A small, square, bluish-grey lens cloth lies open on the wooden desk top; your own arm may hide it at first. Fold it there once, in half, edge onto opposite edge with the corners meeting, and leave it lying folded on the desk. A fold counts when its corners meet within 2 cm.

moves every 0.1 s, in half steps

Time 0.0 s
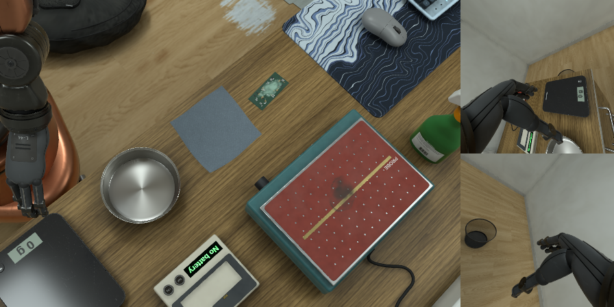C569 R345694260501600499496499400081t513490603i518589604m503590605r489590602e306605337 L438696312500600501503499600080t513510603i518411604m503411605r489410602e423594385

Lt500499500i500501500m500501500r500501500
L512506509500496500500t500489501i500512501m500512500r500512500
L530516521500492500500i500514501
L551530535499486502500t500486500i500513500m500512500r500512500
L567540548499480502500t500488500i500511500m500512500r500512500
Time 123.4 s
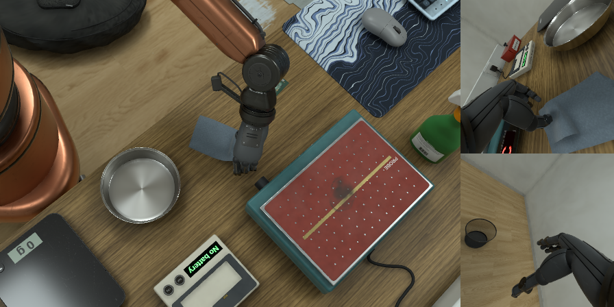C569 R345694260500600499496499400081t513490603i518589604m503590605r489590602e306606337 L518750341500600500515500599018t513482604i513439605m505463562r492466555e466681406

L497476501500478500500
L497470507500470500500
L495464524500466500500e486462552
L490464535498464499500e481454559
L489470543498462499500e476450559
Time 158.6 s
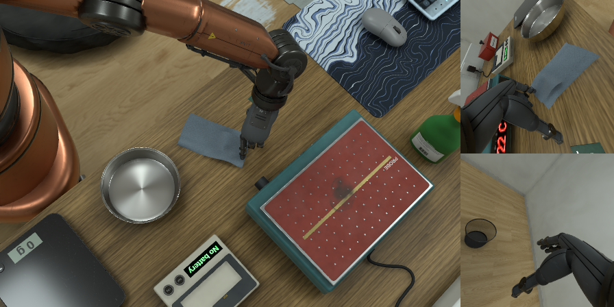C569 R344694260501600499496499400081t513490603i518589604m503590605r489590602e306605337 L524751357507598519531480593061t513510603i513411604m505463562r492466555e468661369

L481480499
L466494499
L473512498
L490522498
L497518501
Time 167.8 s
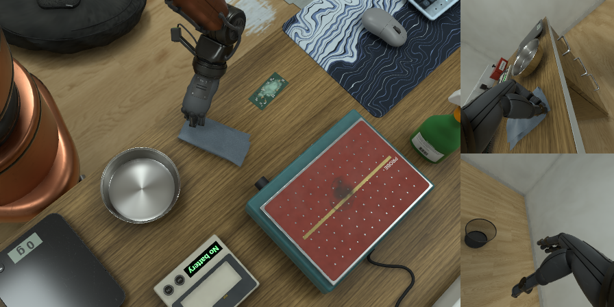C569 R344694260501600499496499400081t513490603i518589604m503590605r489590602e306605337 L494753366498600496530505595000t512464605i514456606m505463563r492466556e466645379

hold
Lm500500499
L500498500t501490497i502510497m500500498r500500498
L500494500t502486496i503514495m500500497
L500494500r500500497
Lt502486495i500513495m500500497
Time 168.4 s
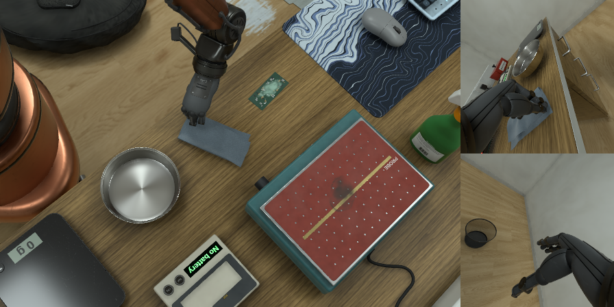C569 R344694260500600499496499400081t513490603i518589604m503590605r489590602e306605337 L494752366498600496530504595000t511462605i520460605m505462560r492466553e466644379

Lt502486495i497511495m500500497r500500498
Li498510495r500500498
Lt505501501i499498501m500500497r500500498
Lt505503501m500501499r500499500
L500498500t506502500m500501501r500500502
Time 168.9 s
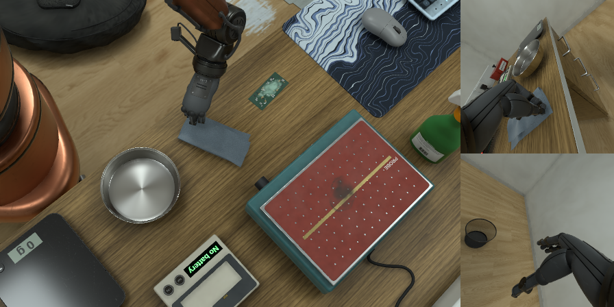C569 R344694260501600499496499400081t513490603i518589604m503590605r489590602e306605337 L494752366498600496530504595000t507463605i514458605m505462557r492466551e466644379

L500496500t505501500i499498501
L501494498503500499500t504505500i499493501m500500503r500501502
L501492498t504510500i499488501m500500504r500500503
L500488496t504510500
L505484493502498501500
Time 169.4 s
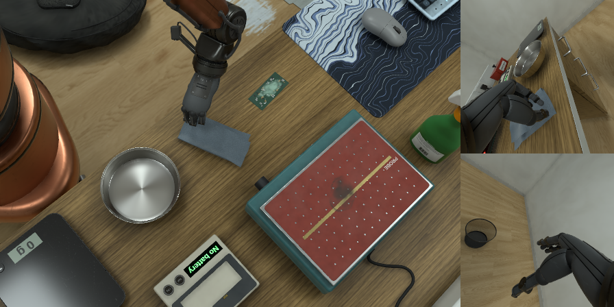C569 R344694260500600499496499400081t513490603i518589604m503590605r489590602e306605337 L495750366499600497530503595003t511472605i514449606m505463562r492466555e465642378

L511480487503496499500t501503500i499498500
L511482489
L504492495
L502498501
hold
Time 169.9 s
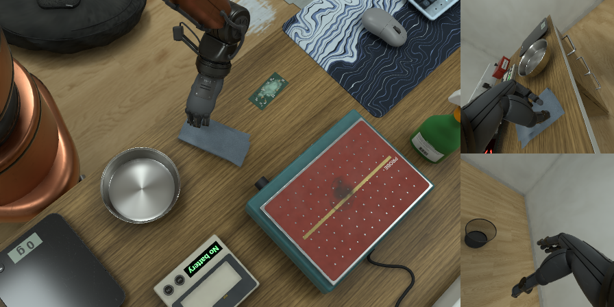C569 R344694260500600499496499400081t513490603i518589604m503590605r489590602e306605337 L497747364500600498528502596007t512475605i513447606m505463562r492466556e464640377

hold
L510498496500496500500
L531496487500490500500
L552496478500486500500
L568496471500484500500
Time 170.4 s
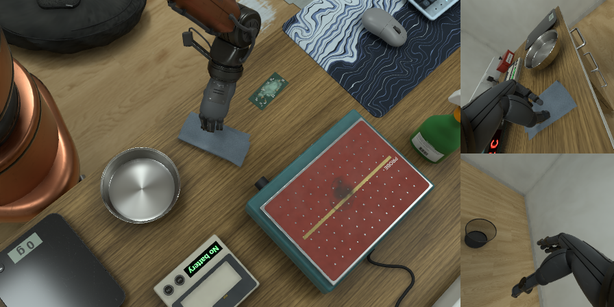C569 R344694260501600499496499400081t513490603i518589604m503590605r489590602e306605337 L505747361500600498521502598007t512475605i513447606m505463562r492466556e465642376

L575500469500482500500
L573504469500480500500
L562512475500482500500
L543518483501488498500
L525520491501492498500
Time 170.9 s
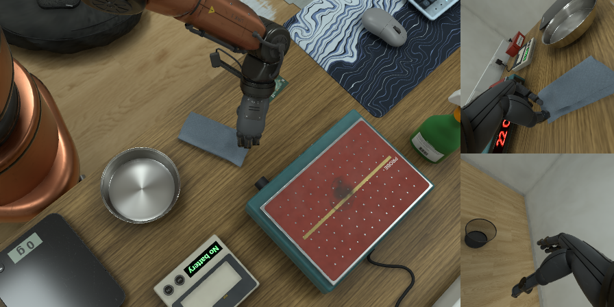C569 R345694260500600499496499400081t513490603i518589604m503590605r489590602e306605337 L521750354500600499507501600007t512475605i513447606m505463562r492466556e468654374

L513518494
L505518498
L502516501
L499510502
L499504502
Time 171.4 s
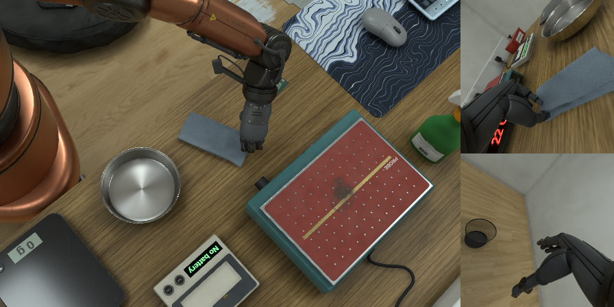C569 R344694260501600499496499400081t513490603i518589604m503590605r489590602e306605337 L522753353500600498506502600007t512475605i513448606m505463562r492466556e468659374

hold
Li500499499
hold
L499500502
L499492504
L498490506
L499494508
L499504508
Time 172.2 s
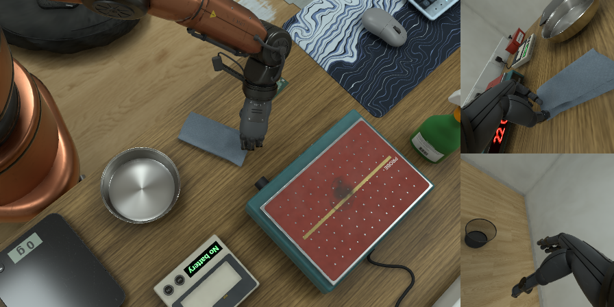C569 R344694260501600499496499400081t513490603i518589604m503590605r489590602e306605337 L522752355500600499506501600007t513475605i513447605m505463563r492466556e468658374

L500510504
L500508500
L500504500
hold
hold
L499504502t500495500i500503501
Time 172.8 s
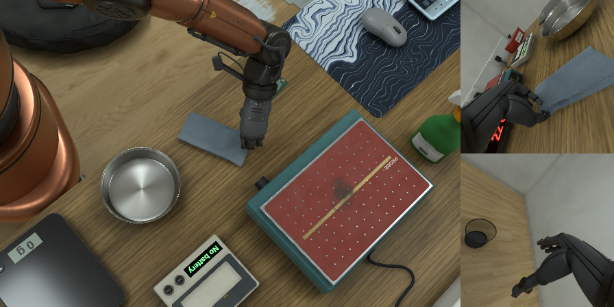C569 R344694260501600499496499400081t513490603i518589604m503590605r489590602e306605337 L522753355500600499506501600006t513474604i513447605m505463563r492466556e469659375

L499504504
L500504504t500495500i501504500e502502512
L500506506t500495500i501507500
L499506508497500501500t500495500
L499506508t500495500i501507500
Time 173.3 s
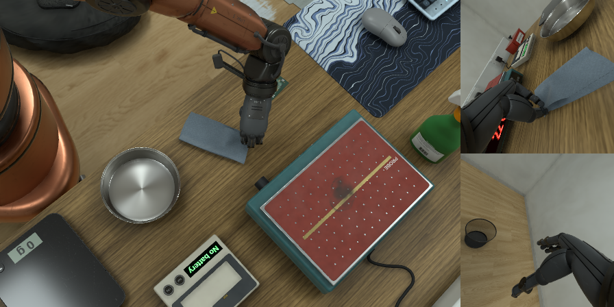C569 R344694260501600499496499400081t513490603i518589604m503590605r489590602e306605337 L522753356500600497506503600000t513467605i513452606m505463562r492466556e469659377

L500506506t500495500i501508498
L500506506500500500500t500495500i501509498
Lt500494500
Lt500496498i501505498
Lt501492496i502511496m500500498r500500498
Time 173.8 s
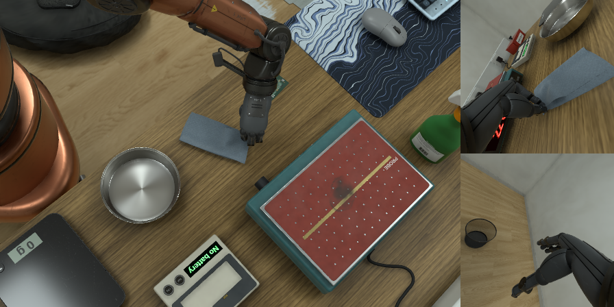C569 R344694260501600499496499400081t513490603i518589604m503590605r489590602e306605337 L522753357500600497506503600000t513464605i514455606m505463562r492466556e469659377

Lt501488495i503515494m500500497
Lt501488496r500500497
Lm500500497
L499498502r500500498
L499492502m500500497r500500498
Lr500500498
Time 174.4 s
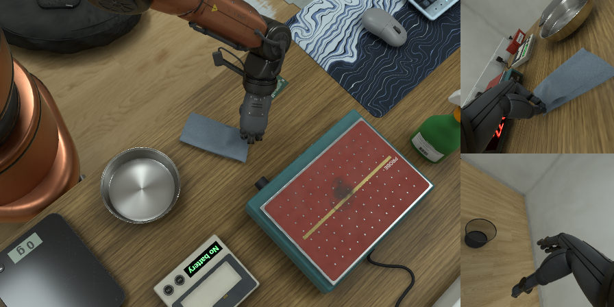C569 R345694260500600499496499400081t513490603i518589604m503590605r489590602e306605337 L522753357500600497506503600000t511463605i514457605m505463558r492466552e469659377

Lm500500497r500500498
Lr500500498
Lm500500498r500499498
Lt503492497i502509497m500500498r500499498
L500498500m500500499r500499499
Lt503493497i501508497m500500501
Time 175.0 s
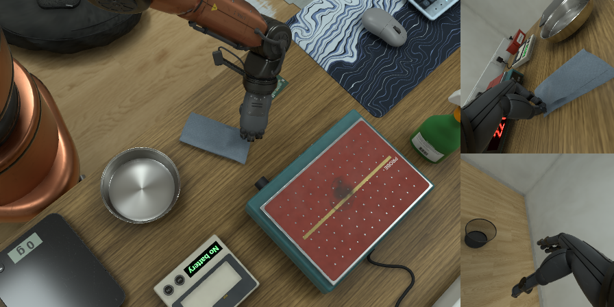C569 R344694260501600499496499400081t513490603i518589604m503590605r489590602e306605337 L522752357500600497506503600000t511464605i516457606m505463554r492465548e469658377

L501498498t502495498i500506498r500500501
L501496498t501502499i499497500m500500504r500501503
L499490497t501510500i498488501m500500505r500501505
L497486497503502499500t501513500i499488500m500500505r500501505
L495478496503508499500t501511500i499487500m500500505r500501505
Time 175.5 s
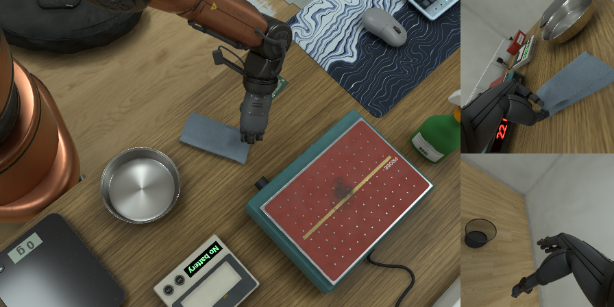C569 R344694260500600499496499400081t513490603i518589604m503590605r489590602e306605337 L521750356500600498507502600006t512475605i514449606m505463560r492466553e468657376

L489466496502514501500m500500502
L478460496502518501500i499496500m500500502
L465460495503522499500
L461466495503524499500
L462474498502524501500
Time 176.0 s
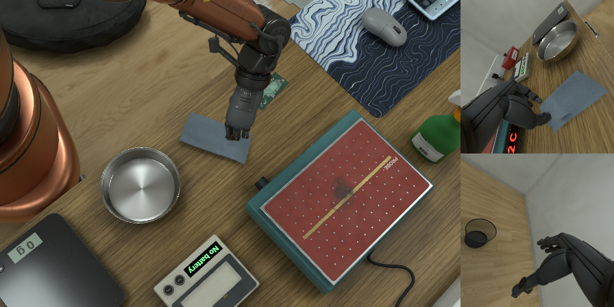C569 R344694260501600499496499400081t513490603i518589604m503590605r489590602e306605337 L514740355500600500526500597013t513479604i513443606m505463563r492467556e466647374

L470484499502518501500
hold
L496498500499502502500
hold
Lt500499500
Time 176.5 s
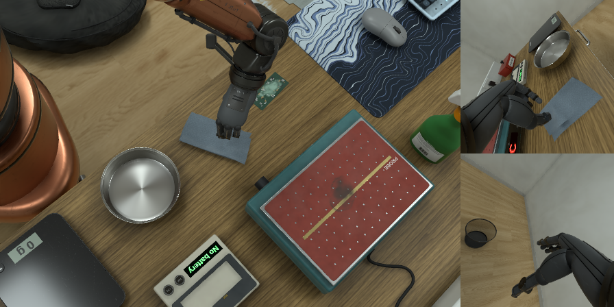C569 R345694260500600499496499400081t513490603i518589604m503590605r489590602e306605337 L511739355500600500532500595013t513479604i513443606m505463563r492467556e465644373

L498488506500496500500t500511500i500488500
L493470512500488500500t500523500i500476500
L485450526500480500500t501527500i500470498
L477436541500472500500t500521499
L472434555500468500500t500513498
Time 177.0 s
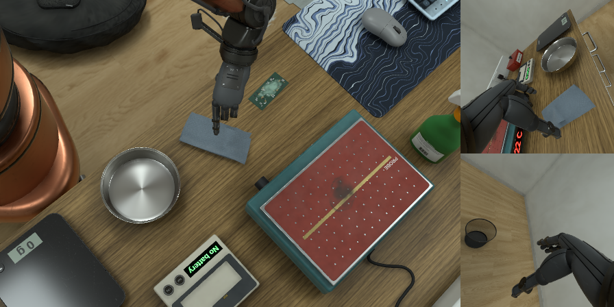C569 R344694260500600499496499400081t513490603i518589604m503590605r489590602e306605337 L508728362500600500515500599056t513507604i513412604m505463563r492467556e461633375

L465444566500466500500
L462460569500468500500
L464472570500472500500
L470480559499476502500
L476484544500482500500
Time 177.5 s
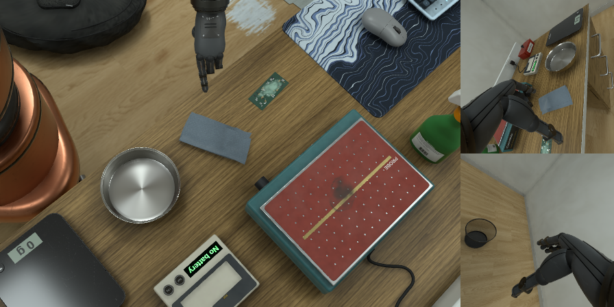C569 R344694260500600499496499400081t513490603i518589604m503590605r489590602e306605337 L499719379500600500488500599061t513511603i513411604m505463563r492467556e453618382

L484490528500488500500
L493496512
hold
hold
hold
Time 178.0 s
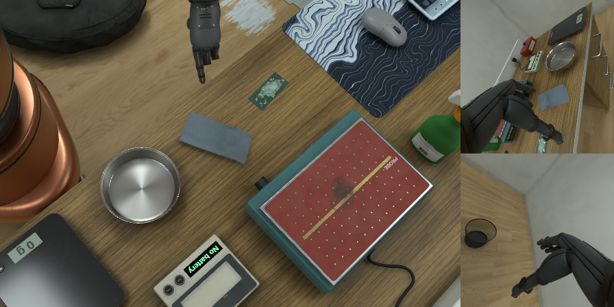C569 R345694260500600499496499400081t513490603i518589604m503590605r489590602e306605337 L497718381500600500485500599061t513511603i513411604m505463563r492467556e451616383

hold
hold
hold
hold
hold
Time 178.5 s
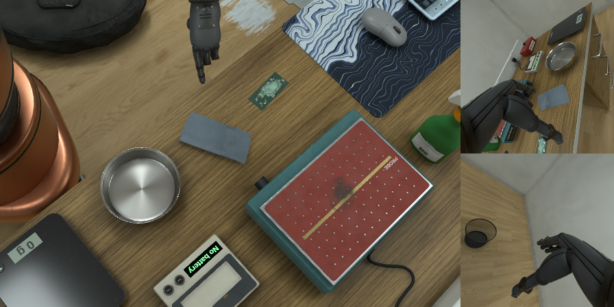C569 R344694260500600499496499400081t513490603i518589604m503590605r489590602e306605337 L497718381500600500485500599061t513511603i513411604m505463563r492467556e451616383

done
